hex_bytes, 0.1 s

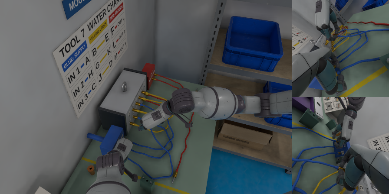R 8 855 613, -18 89 42, -92 0 -40, 1, tips 24 41 133, 27 70 136, 9 56 79. L -116 918 484, -21 96 19, -32 11 -94, 15, tips 26 -32 134, 27 -81 134, 9 -54 88. Base. Camera 961, 0 73 68, 100 0 0

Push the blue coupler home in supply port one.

800800800800800800FFF800800800800800800800800800800800800800800800E148008008007F47FA80380080280D800800800
